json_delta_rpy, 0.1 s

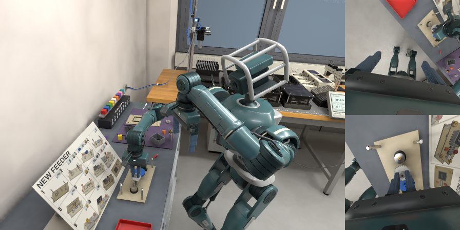R 525 -95 76, 0 0 -100, 85 -53 0, 15. L 403 105 381, 0 0 -100, 0 -100 0, 110. Base. Camera 721 656 824, -39 -79 -48, -91 41 5

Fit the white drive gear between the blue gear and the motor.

{"right": {"position": {"x": 0.3, "y": 0.0, "z": -1.9}, "grip": 0.00}}
